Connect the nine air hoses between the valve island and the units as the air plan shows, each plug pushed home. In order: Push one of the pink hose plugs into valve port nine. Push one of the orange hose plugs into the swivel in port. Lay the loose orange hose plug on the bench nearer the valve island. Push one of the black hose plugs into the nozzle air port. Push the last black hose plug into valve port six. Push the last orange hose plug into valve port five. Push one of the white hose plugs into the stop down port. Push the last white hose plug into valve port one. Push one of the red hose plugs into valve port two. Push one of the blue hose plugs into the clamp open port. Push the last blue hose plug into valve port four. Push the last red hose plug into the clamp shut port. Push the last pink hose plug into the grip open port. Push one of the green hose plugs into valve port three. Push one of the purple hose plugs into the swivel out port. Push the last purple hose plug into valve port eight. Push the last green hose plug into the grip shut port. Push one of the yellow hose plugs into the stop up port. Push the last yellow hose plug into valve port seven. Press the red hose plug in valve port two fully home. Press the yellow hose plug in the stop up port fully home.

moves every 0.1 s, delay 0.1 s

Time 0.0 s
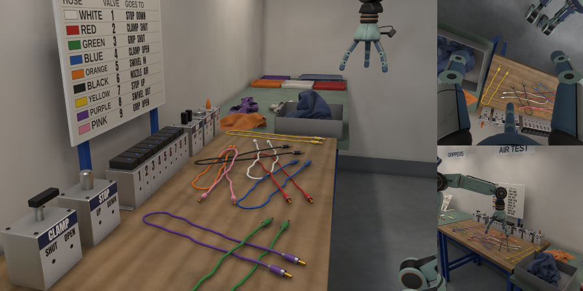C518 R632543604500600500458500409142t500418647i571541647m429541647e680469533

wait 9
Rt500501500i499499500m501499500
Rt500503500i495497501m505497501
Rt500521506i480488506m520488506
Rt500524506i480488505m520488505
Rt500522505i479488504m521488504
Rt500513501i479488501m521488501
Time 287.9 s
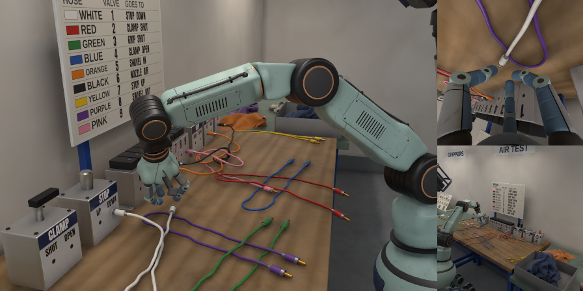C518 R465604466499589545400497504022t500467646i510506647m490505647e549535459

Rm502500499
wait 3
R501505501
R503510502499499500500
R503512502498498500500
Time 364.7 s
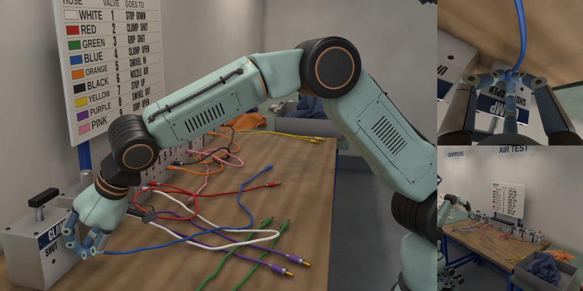C518 R435603408452586514472500404005t500482644i505505645m496504645e545522418

R495501501t500526484
R491500503
R488500504
R488501503
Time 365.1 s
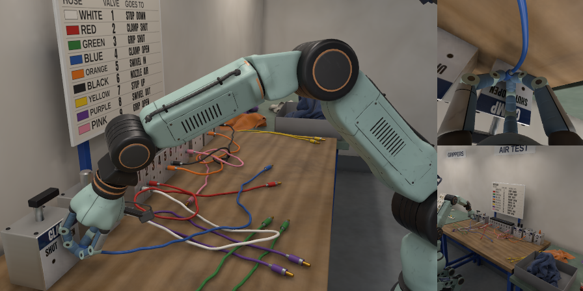C518 R433603408452587514472500404004t500483644i506505645m497504645e544524418

R488501503
R487501504
hold
R490502503
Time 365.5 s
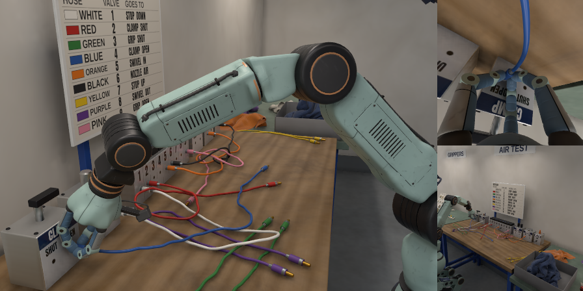C518 R432603408451586514472500404005t500483644i508505646m500504644e543525417

R493502502i465480467m527481470
R496502501
R497502500
hold
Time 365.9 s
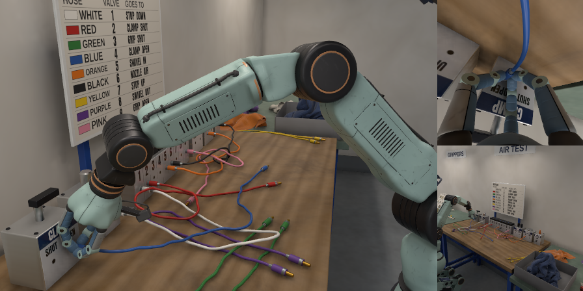C518 R432603409451586514472500404005t500483644i509505646m500504644e543524418

hold
R496502501t500493499i500501500m492505504
Rt500487498i501501500m488507506
Rt500488496i501501500m484510507
Rt500484499m482512508
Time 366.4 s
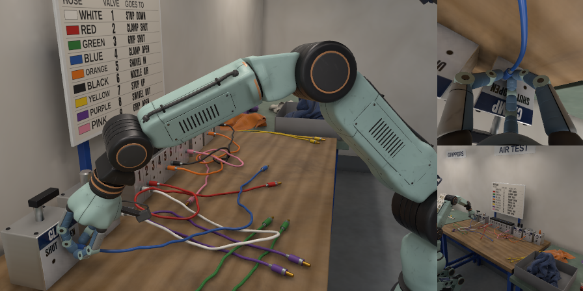C518 R432603408451586514472500404014t500473641i512506647m499505645e543524418

Rt500495502m481511508
Rt500500503m481510507
Rt500505502m481508506
Rm482506505
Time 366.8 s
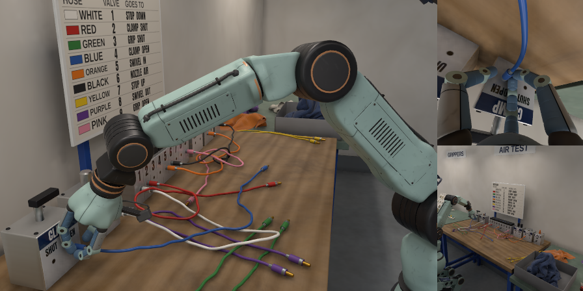C518 R432603409451586513472499404019t500469643i512506647m498507646e543524418

Rm483504505
Rm483503504
Rm482503505
Rm482503505
R497500501m480504506
R500494503m479504506
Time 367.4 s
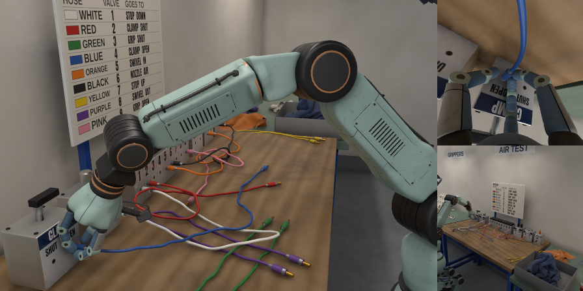C518 R432603408451586513473499404016t500470644i512506647m497505645e543524418

R505485508m479505507
R517478521500506500500m479505507
R529476534500512499500i498498499
R537480544500516499500i499494499m494500502
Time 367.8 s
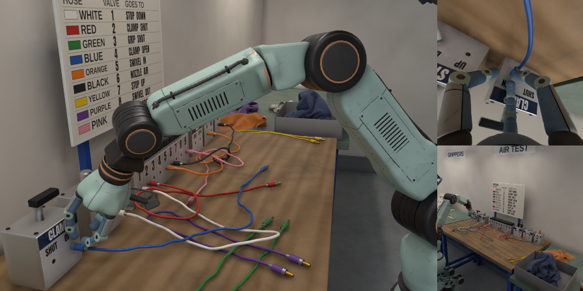C518 R439596416452586517465499406028t500470644i510507647m479510652e551518421

R539486547500519499500t500499502i499498500m510497497
R540490549499522499500t500497502i501500500m514495495
R539493550499523499500t500497502
R540496551500524499500m506497497
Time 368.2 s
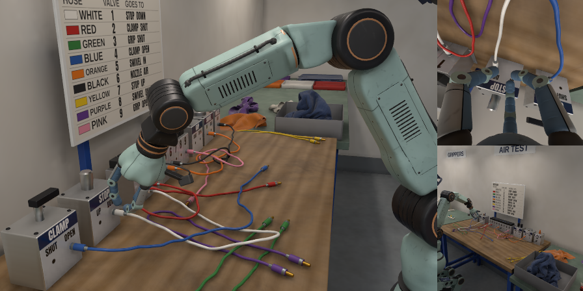C518 R456591437460587529439498421021t500468645i510505646m489507648e564510426

R539497551500524499500t500498501i500501500
R539498552500525498500m501499499
R538500551500524499500
R538501552500524499500
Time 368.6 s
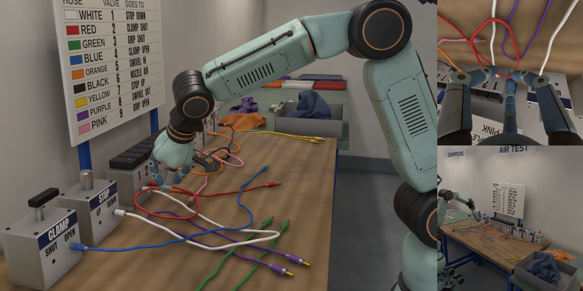C518 R471590457471587539418498444021t500466646i510506646m492505647e570507428

R538501552499525499500
R538502552499525499500
R538503552500525499500
R538504553500524500500
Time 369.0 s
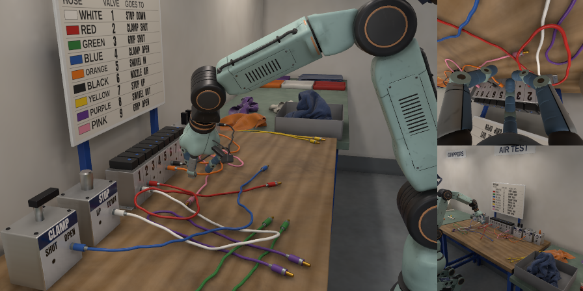C518 R487591479487588545403498476021t500466646i510506646m492505647e574506430

R538505552500524500500
R538505552500524500500
R538506553501524500500
R537507552500523499500
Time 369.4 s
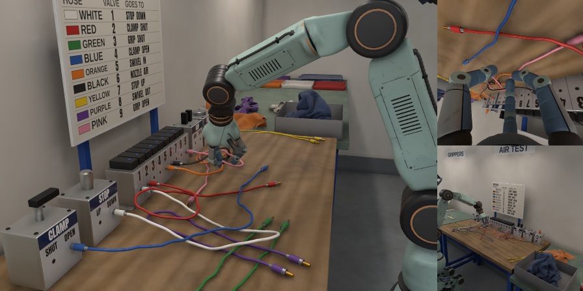C518 R506594505504588546401497515021t500466646i510506646m492505647e573507435

R537508552500522499500
R537510552500522500500
R538512551501521500500
R533513545501517500500
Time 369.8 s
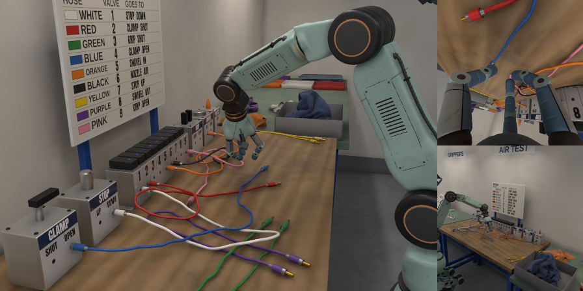C518 R522598527518589542411497545021t500466646i510506646m492505647e568511444

R528514538501513500500
R519513526501507500500
R511510513
R505506505
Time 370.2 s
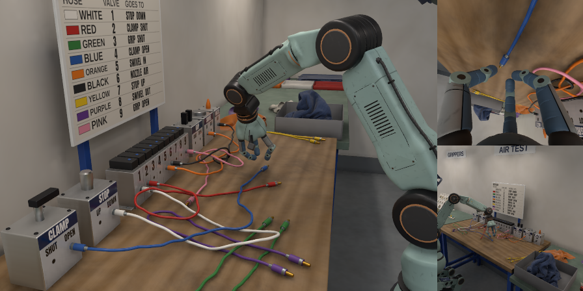C518 R531603538523589540417497556021t500466646i510506646m492505647e566514452

hold
hold
hold
hold
R502510500500499500500
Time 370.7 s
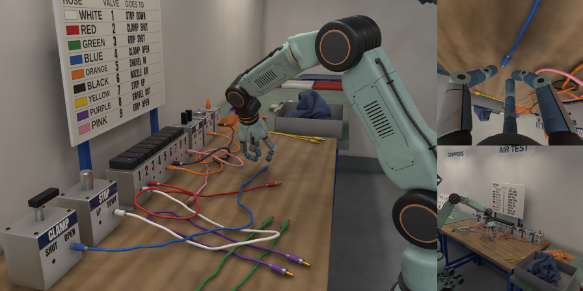C518 R531604539523589540417497556021t500466646i510506646m492505647e566514452

R503520501501497500500
R502520501
R501515500
R500509500
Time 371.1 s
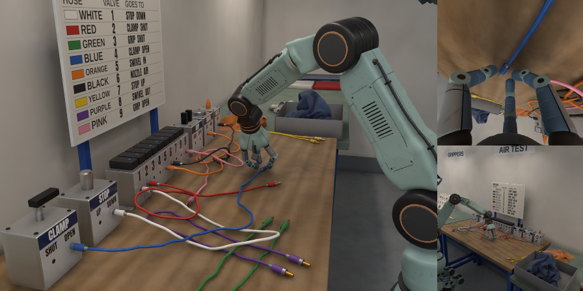C518 R532611539522588541415496553021t500466646i510506646m492505647e565515453

R500505500
Ri501500501
Ri503501502
Ri505501503
Ri506501504
Rt500505500i500500501
Rt500512500
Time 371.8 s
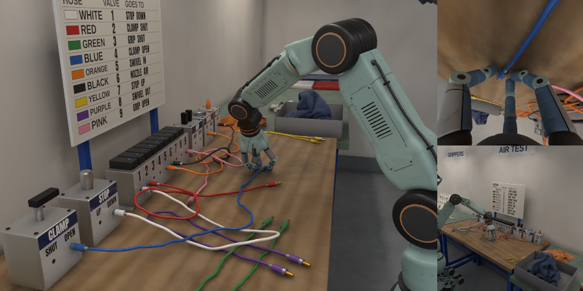C518 R532612539522588542415496553019t500467646i508505646m492505647e565515453

R501503501t500512500
R501504501t500512500
R500505501t500512500
R499507501t500505500i501499500m501499499
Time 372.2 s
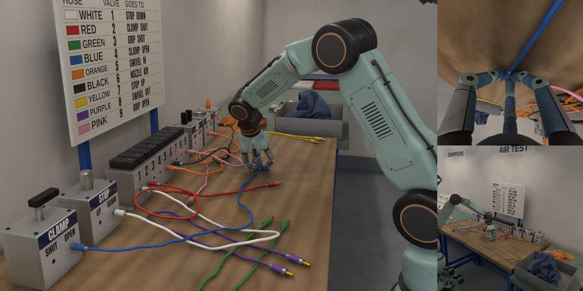C518 R532612539523588542415496553010t500480647i507506646m491505647e565515454

R499509501t500510495i486490491m516491490
Rt500520487i475483479m527483478
Rt500526484i470480472m532481471
R498508501500500501500t500527483i469481470m532481469
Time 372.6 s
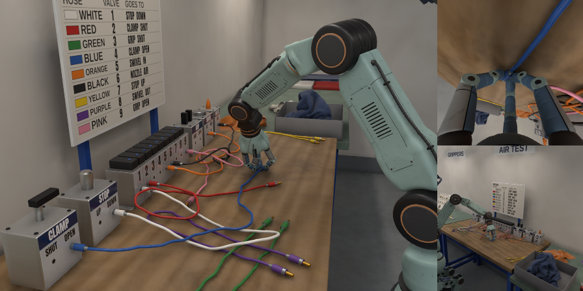C518 R532613539523588542415497553005t500481645i505504645m494504645e565516454

R499507501i469481469m532481468
Rt500527484
hold
hold
R498499503500499501500
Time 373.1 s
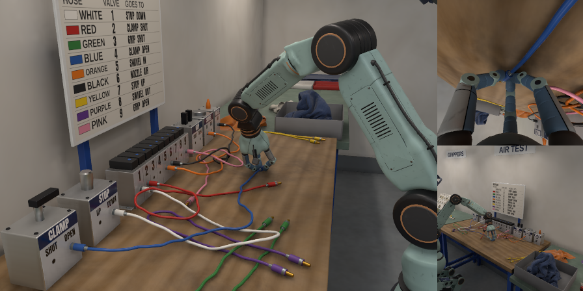C518 R532613539523588542415497553005t500482644i504505645m495504645e565516454

R496491504500497501500
R486479497500486500500i470480469
R475472486500473500500t500521488i474483476m528483475
R468475479500466500500t500519490i476484479m526484478
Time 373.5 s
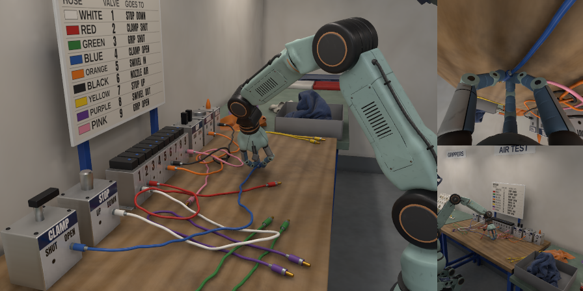C518 R528607538516588544408497539005t500482644i504505645m494504645e568512449

R466481477499464500500t500522488i474482475m529483474
R466486477499463500500t500525486i471480471m531481470
R467489477500464500500t500526484i470480468m533481467
R470492478500467500500i470480469
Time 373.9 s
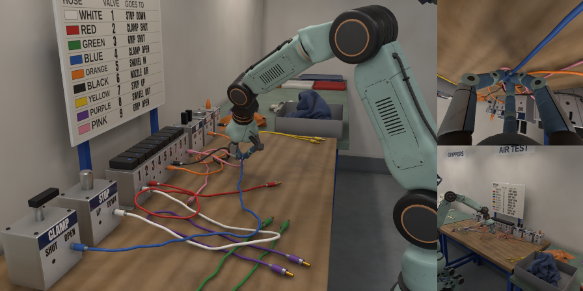C518 R513599528492588546401498487005t500482644i504505645m494504645e572508441

R470494479499468500500
R471496481499470499500
R472497482500471499500
R471498481500471500500
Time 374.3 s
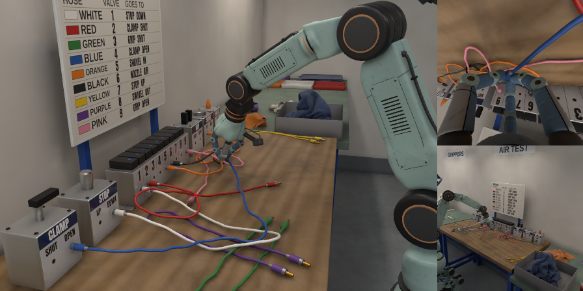C518 R499597519473589537418499443005t500482644i504505645m494504645e573508440

R469499481499470500500
R465502480499468500500
R462505480500468500500
R462510482500473500500
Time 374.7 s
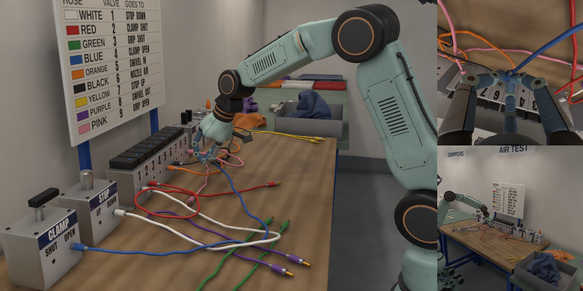C518 R485597510460589522451499413005t500482644i504505645m494504645e569510443

R464515486500479500500
R474515492500488500500
R485512497
R495507500t500524486i472481472m530482471
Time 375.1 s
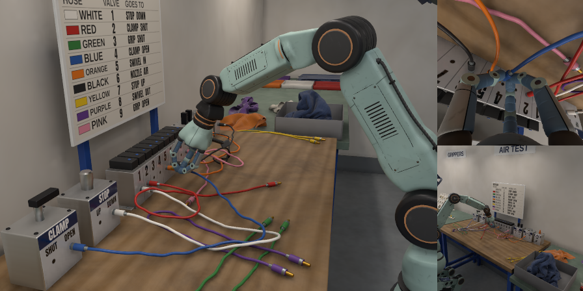C518 R471602504456589511475500403005t500482644i504505645m494504645e561515447

Rt500518491i478484480m525485479
R500501500i478485481m524485480
hold
R500500500
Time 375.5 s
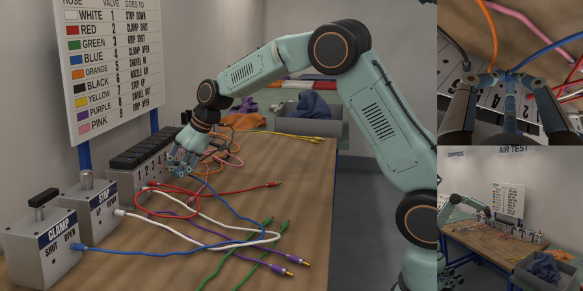C518 R471604505456589511475500403005t500482645i504505645m494504645e561515448

hold
hold
R495499498500499500500
R491498496500497500500
R491499497500497500500
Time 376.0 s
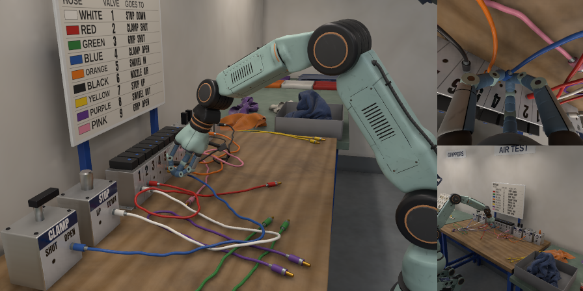C518 R469603504456589511476500403005t500482645i504505645m494504645e560516448

R492499499
R494500500
R496501500
R496501500
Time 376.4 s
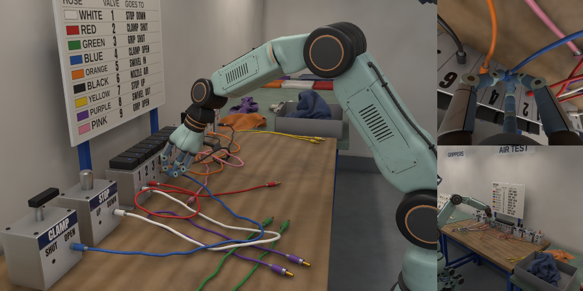C518 R466603503456589510478500403005t500482645i504505645m494504645e559517448

R496501500
R497502501
R496501501
R496500501
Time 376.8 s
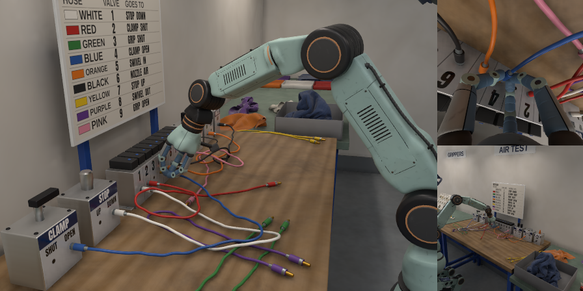C518 R465604504456589510478500403005t500482645i504505645m494504645e558518449

R496500501t500522488i475483477m527484476
R496500501t500524486i472481473m530482472
Rt500527484i470480469m532481468
hold
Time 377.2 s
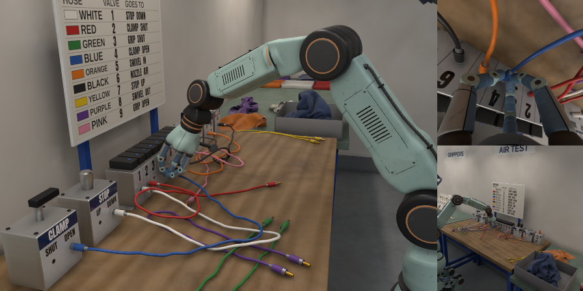C518 R464604504456589510478500403005t500482645i504505645m495503645e557518449

hold
R494500502
R490500503
R488500503
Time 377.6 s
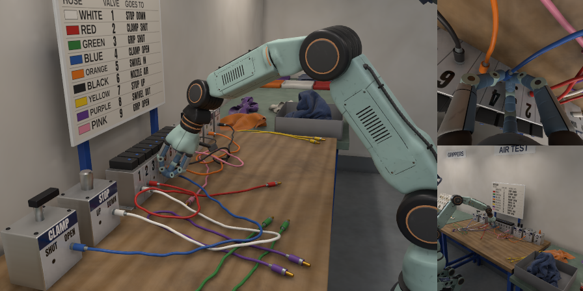C518 R463604504456589510478500403004t500482644i504505645m495504645e556519450

R486500504i469480469
R486501504
R487501504
Rt500524486i468481470m528482471
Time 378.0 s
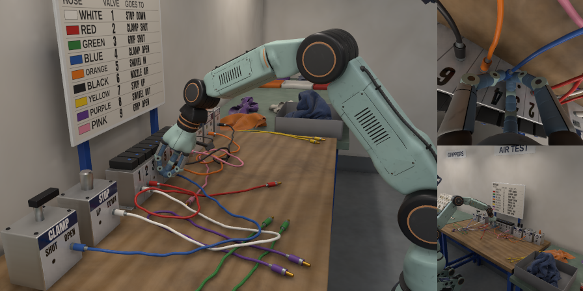C518 R462603505456589510478500402004t500483644i506505645m498504645e555520451

Rt500520489i471483475m523484477
R492502502t500516492i474485480m519486482
R495502501t500512495i479487485m514488487
R495502501499500499500t500508497i483490489m509491491
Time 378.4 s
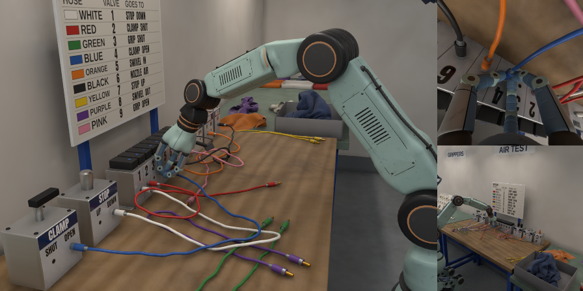C518 R461603505455588510478500402005t500483644i508505646m499504644e556520450

R495502501t500504499i488493493m505494495
Rt500501500i493495496m500497498
hold
hold
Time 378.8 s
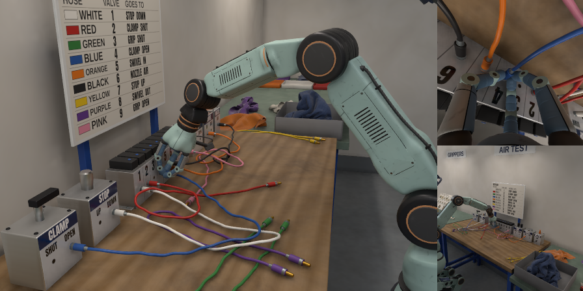C518 R461603505455589510479500402006t500482645i509506647m498504645e556520450

R497502500
R499502499
hold
hold
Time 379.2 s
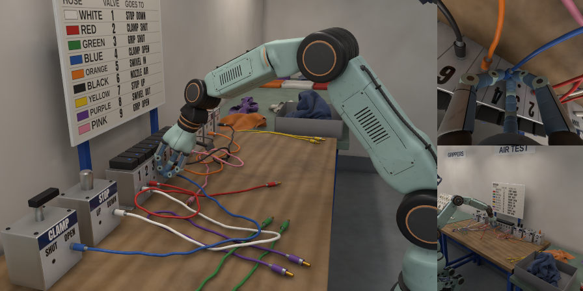C518 R462603505455589510479500402007t500481645i509506647m497503644e556519450

Rt500489500i502500500m496502501
Rt500484499m493504503
Ri501500500m490506504
Rt500492500m487508505
Rt500501501m485509506
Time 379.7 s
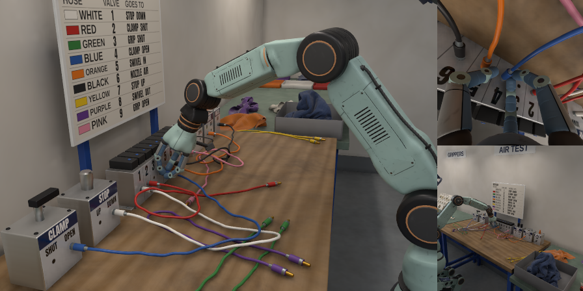C518 R462603505455589510479500402018t500467644i511506647m497504644e556520450

Rt500505502m483509506
Rt500508502m482507506
Rt500504500i499498499m481505506
Rt500500499m481503506
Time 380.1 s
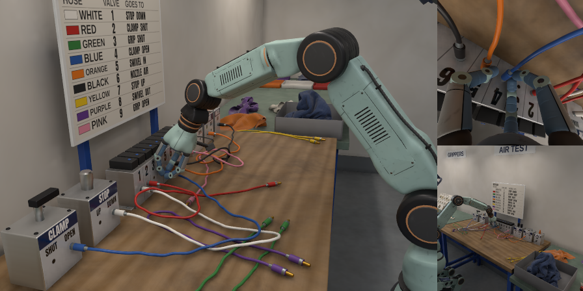C518 R462603505455589509479500402018t500470646i510507647m495507646e556520450

Ri499497499m481502506
Rt500498500i500497499m482500505
Rm484499504
R496499501i501497500m485498503
R500493501i502498501m486498503
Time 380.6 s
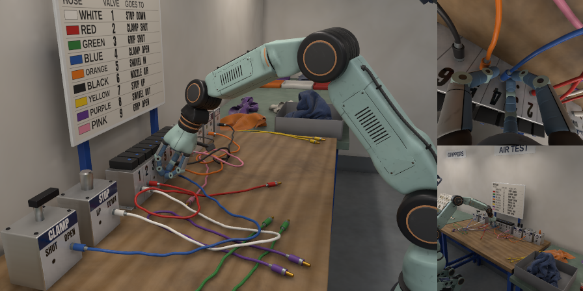C518 R462603504455589509479500402017t500470645i510505646m493505647e556519450

R505484500500503499500i502499501m487498503
R517476499500512500500i501500501m489499502
R528474498500520500500i500501500m496501501
R532479497500526500500t500499500i499502499m506502498
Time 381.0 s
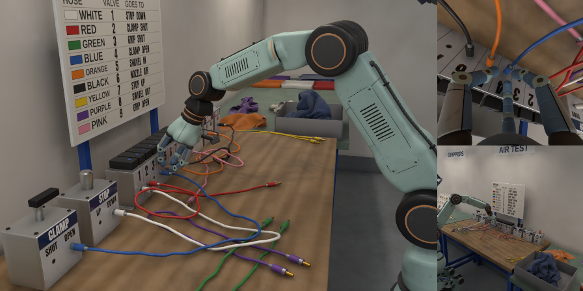C518 R469595504457589516464500407024t500470645i512505647m483504649e563513445

R528487499500528499500t500498501m508501498
R526493499499528499500t500497501
R525496499499528500500m504500499
R524497500500528500500
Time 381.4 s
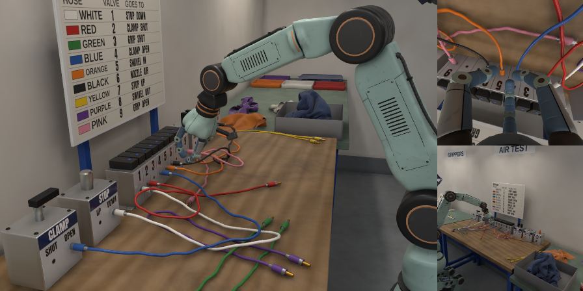C518 R481591504467589532429499429021t500467646i511506646m491505647e570508438

R523498500500529499500t500499500m501500500
R524499501500530499500
R526501502500533500500
R528502502500536500500
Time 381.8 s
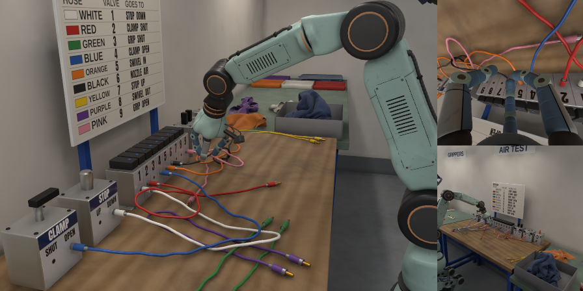C518 R491590505482589542408499462021t500466646i511506646m491505647e573507436

R530503502500538500500
R532504503500540500500
R532505504500541500500
R533507505500541500500
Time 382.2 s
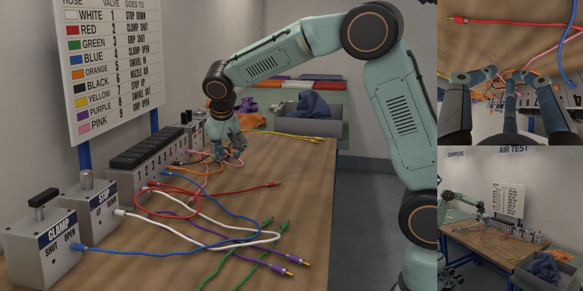C518 R505591506506589546402498518021t500466646i511506646m492505647e572507436

R534509505500541500500
R536511505500542500500
R536513505500540500500
R535516504500536500500
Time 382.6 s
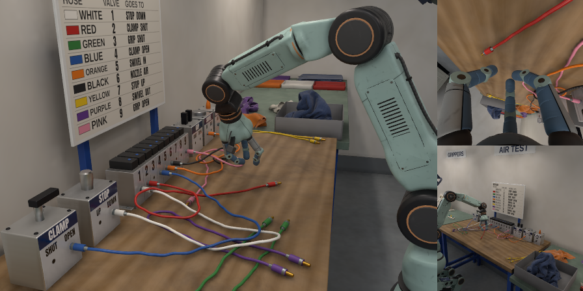C518 R523596508533589532436497577021t500466646i511506646m491505647e568510441

R532518503500529499500
R522516502500518499500
R511513501500507500500
R505508500
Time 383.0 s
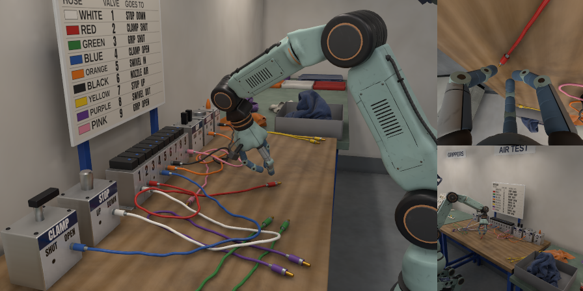C518 R533603509541589521461497592021t500466646i511506646m492505647e567511444

hold
hold
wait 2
R502510501501502498500
R505519501502504497500
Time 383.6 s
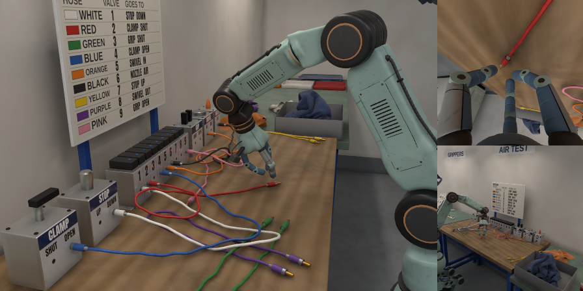C518 R534604509541589521460497592021t500466646i511506646m491505647e567511444

R504520501
R502514500
R500509500
R500505500
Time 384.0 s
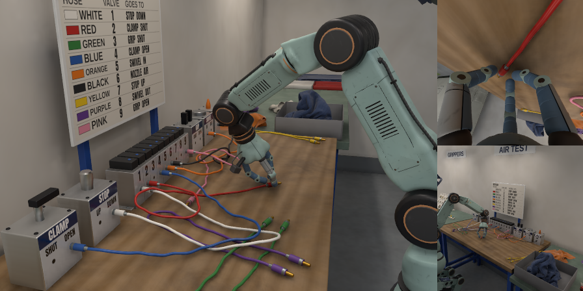C518 R535612509544587521464496593021t500466646i511506646m491505647e564514447

R500502500i500500501
Ri501500502
Ri503500503
Ri505501504
Rt500506500i501500501
R501502500t500512500i501500500
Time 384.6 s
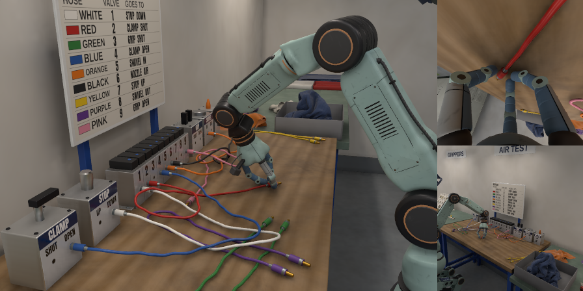C518 R535612509544587521464496593019t500466646i508505646m491505647e563514447

R501503500t500512500
R501503500t500512500
R500505500t500512500
R500506500t500504498i495496497m507496496
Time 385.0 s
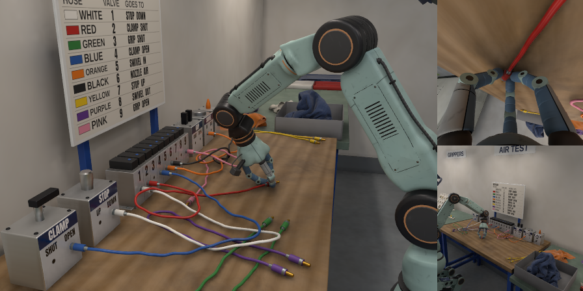C518 R535612509544587521464496593011t500479647i507506646m491506647e563514447

R500508501t500515491i481487486m521487484
Rt500524484i470481473m531480471
R499507502t500527483i469481470m532480469
Rt500527484i470481470m532481469
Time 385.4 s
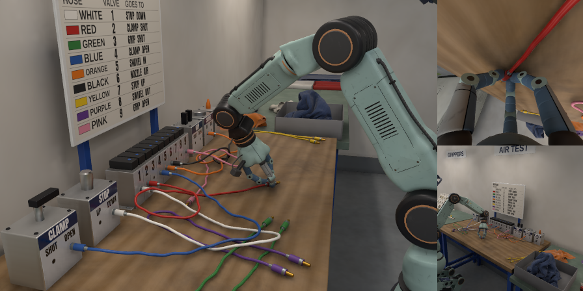C518 R535613509545587520463497593005t500481645i505504644m495504645e563514447

Ri470481470
hold
hold
R497498502
R495488501
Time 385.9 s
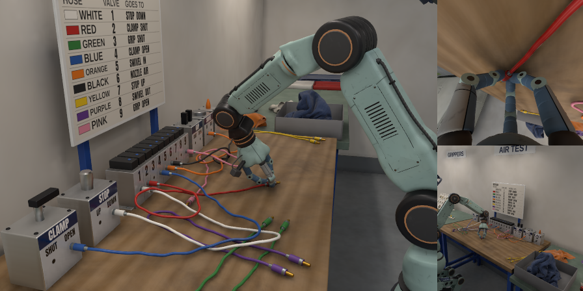C518 R535613509545587520463497593005t500482644i504504644m495504645e563514447

R491471498501498500500t500524486i472482473m530482472
R485457494500494500500t500519491i478485481m524485480
R480453488500484500500t500518491
R477455482500475500500t500521489i475484478m527484477
